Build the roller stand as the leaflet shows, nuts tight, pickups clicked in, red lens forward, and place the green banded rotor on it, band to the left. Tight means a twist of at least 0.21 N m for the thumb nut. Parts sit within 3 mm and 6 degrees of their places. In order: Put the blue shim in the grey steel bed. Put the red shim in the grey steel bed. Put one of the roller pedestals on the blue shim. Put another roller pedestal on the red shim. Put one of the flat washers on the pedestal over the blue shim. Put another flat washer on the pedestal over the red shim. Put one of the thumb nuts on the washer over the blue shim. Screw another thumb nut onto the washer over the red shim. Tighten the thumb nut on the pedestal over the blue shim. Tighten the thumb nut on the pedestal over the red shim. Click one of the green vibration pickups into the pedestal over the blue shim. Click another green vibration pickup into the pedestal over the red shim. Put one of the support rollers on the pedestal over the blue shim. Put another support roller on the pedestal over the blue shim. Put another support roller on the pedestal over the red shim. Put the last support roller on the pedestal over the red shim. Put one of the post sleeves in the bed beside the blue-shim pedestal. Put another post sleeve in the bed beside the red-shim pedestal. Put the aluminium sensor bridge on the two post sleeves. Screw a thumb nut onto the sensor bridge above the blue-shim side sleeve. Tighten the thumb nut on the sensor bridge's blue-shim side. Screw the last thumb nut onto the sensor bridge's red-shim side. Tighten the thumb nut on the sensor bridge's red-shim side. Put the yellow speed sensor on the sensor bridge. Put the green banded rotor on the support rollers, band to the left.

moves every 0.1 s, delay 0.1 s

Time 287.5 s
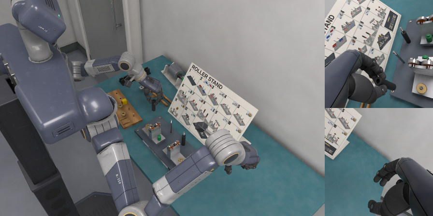C546 R552691373500600500580500561037t515521624i524573625m506573625r490541566l478539560e479689329 L489737491500600499402500519008t515464624i524441625m506441625r490457556l478458551e396715524

L538483470499502498500
L536486473500502499500
L527496479500502499500
L513509490
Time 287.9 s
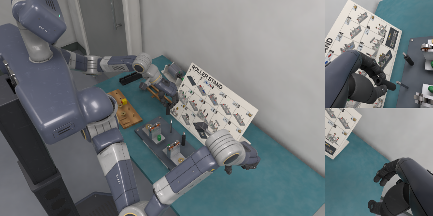C546 R552691373500600500580500561037t515521624i524573625m506573625r490541566l478539560e479689329 L506733479501600499402501522008t515464624i524441625m506441625r490457556l478458551e415707523

L502513498
L497508501t501486495i499507497m500507497
L497502501t501489496i499506498m500506497
hold
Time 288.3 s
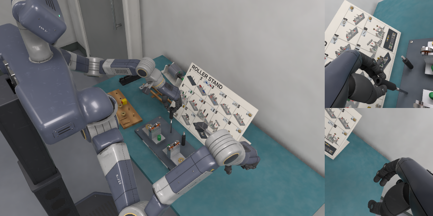C546 R552691373500600500580500561037t515521624i524573625m506573625r490541566l478539560e479689329 L506736479502600498402502522009t515465624i524441625m506441625r490457556l478458551e414709522

hold
L499501499502500499500m500506498
L499503499503500499500
L498505499
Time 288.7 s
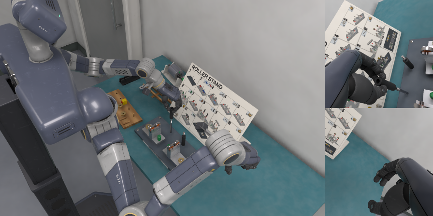C546 R552691373500600500580500561037t515521624i524573625m506573625r490541566l478539560e479689329 L506737479502600501402502522009t515465624i524441625m506441626r490457556l478458551e414709522

L498506500501500500500
L499504500
L499501500
hold
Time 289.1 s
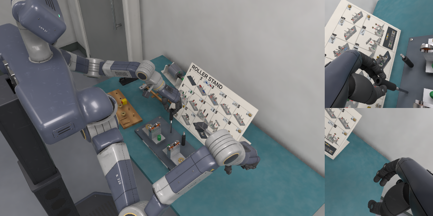C546 R552691373500600500580500561037t515521624i524573625m506573625r490541566l478539560e479689329 L506739479502600502402502522009t515465624i524441625m506441626r490457556l478458551e414710521

hold
L497502500500500499500
L496504500500500497500
L497506500
L498506501
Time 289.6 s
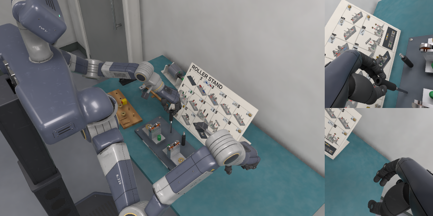C546 R552691373500600500580500561037t515521624i524573625m506573625r490541566l478539560e479689329 L506741479505600502403504522009t515465624i524441625m506441626r490457556l478458551e412712520

L499505500
hold
hold
hold
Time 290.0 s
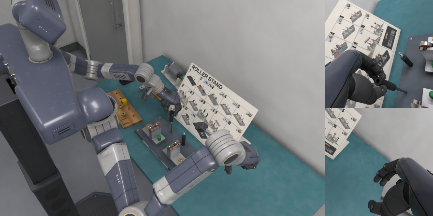C546 R552691373500600500580500561037t515521624i524573625m506573625r490541566l478539560e479689329 L506742479505600502403504522009t515465624i524441625m506441626r490457556l478458551e411712520

L498507500e499499501
L498516500
L498524501
L498529501t502488497i498507498m500507497
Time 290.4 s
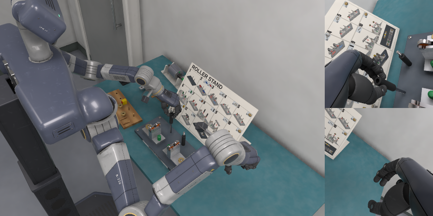C546 R552691373500600500580500561037t515521624i524573625m506573625r490541566l478539560e479689329 L505750479505600502403504522009t515464624i524441625m506441626r490457556l478458551e410714519

L499530500t502487496
L499528500
L498524501
L498519500
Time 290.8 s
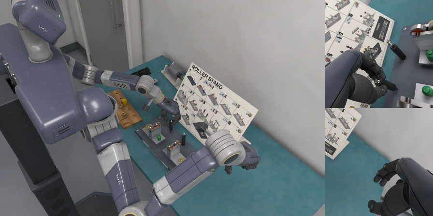C546 R552691373500600500580500561037t515521624i524573625m506573625r490541566l478539560e479689329 L506760479504600502403504522009t515465624i523441625m506441626r490457556l478458551e407718516

L498511500
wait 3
Lt501493498i499504498m500504498
Lt500499500i500501500m500501500
Lt500502500i500498500m500499500
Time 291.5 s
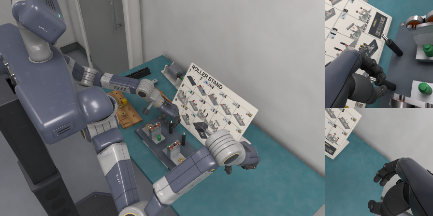C546 R552691373500600500580500561037t515521624i524573625m506573625r490541566l478539560e479689329 L506763479505600502403504522010t514465625i523440625m506440626r490457556l478458551e406719515

Lt500503500i500497500m500497500
Lt500504500i500496500m500496500
Lt500508500i500492500m500492500r500501502l500501501
Lt501510500i500491500m500491499r500502506l501503503
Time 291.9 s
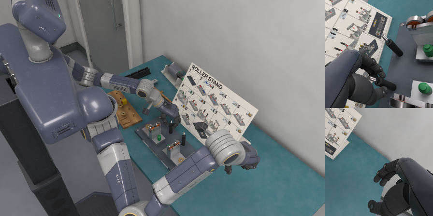C546 R552691373500600500580500561037t515521624i524573625m506573625r490541566l478539560e479689329 L505763479505600502403504522018t514469625i524436625m506436626r490457556l478458551e406719515

Li500494500r500501504l501502505
Lm500497500r500503504l500501503
Lr500501505l500500502
L499496500l500499503
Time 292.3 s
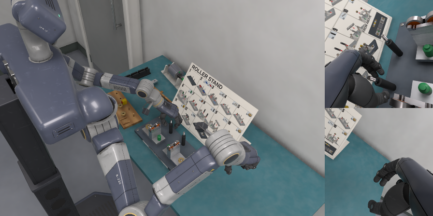C546 R552691373500600500580500561037t515521624i524573625m506573625r490541566l478539560e479689329 L506763478505600502403504522034t515478625i524429625m506428625r490461562l478461555e406719515

L499490500r500499503
L499483500l500500503e505493507
L498477501r500500501
L498476501
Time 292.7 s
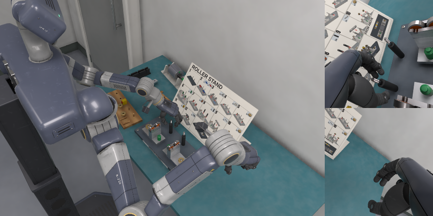C546 R552691373500600500580500561037t515521624i524573625m506573625r490541566l478539560e479689329 L506758478505600502403504522034t515478625i524429625m506429626r490460565l478460559e407716517

L499480500
L499487499
hold
hold
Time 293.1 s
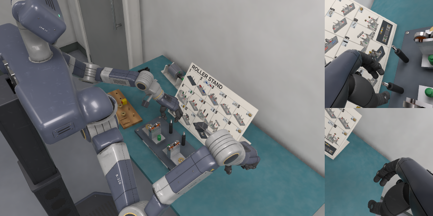C546 R552691373500600500580500561037t515521624i524573625m506573625r490541566l478539560e479689329 L506751478505600502403504522034t515478625i524429625m506429626r490460566l478461559e409715518

L498499501
hold
Lt500502500i500496500
Lt500515501i500481499m500490500r500501505l501500502
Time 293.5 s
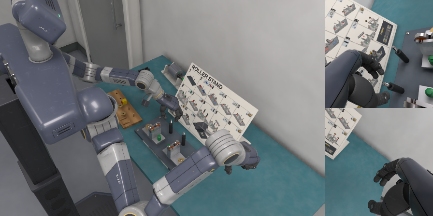C546 R552691373500600500580500561037t515521624i524573625m506573625r490541566l478539560e479689329 L506751479505600502403504522034t515478625i524429625m506429626r490460566l478461559e409715518

L499500500t499535498i499464495m500471498r498491529l501502514
Lt499547488i498452485m499455490r496456547l497480540
Lt499541482i497465486m498459486r494419534l492438538
Lt498524484i498478487m498470485r498423508l489416507
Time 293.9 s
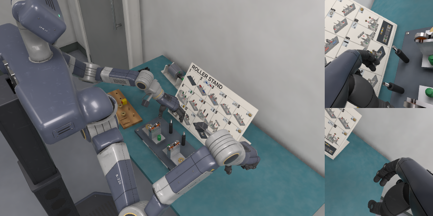C546 R552691373500600500580500561037t515521624i524573625m506573625r490541566l478539560e479689329 L506751479505600502403504522096t514526616i522379614m505385617r486417615l475439602e409715518

Lt501510491r502459493l491438484
Lt501503496r503483492l500477484
Lr501492495l501494493
L497498505500498500500t501496504i500506504m500505504r500502503l503501501
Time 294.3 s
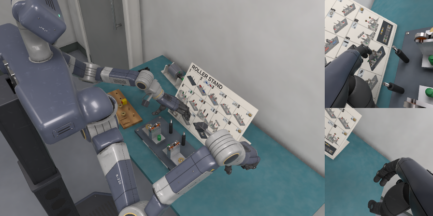C546 R552691373500600500580500561037t515521624i524573625m506573625r490541566l478539560e479689329 L506751479505600502403504522096t515536606i521370607m504370608r488371606l470380589e409715518

L494497513500496500500i500506505r500505504
L490496525500493500500m500505504r500505504
L486494537500490501500t500497502i500499499m500499500e482501507
L483493546500487501500i500501500m500501500e479501508
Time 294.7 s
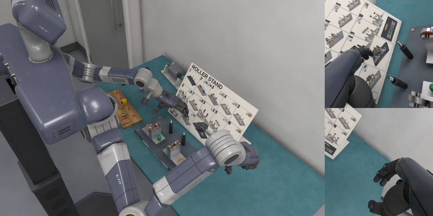C546 R552691373500600500580500561037t515521624i524573625m506573625r490541566l478539560e479689329 L503750486504600502401504514096t515532611i521376612m504375613r488376610l471380590e403716520

L482493551500486501500t500500501i500502502m500502502e477502506
L481495552499486501500t500499500i500501501m500501501e477502504
L481497551499486501500t500494503i500503502m500502501e479501503
L482498551500486500500t500499500i500501500m500501500e481501503
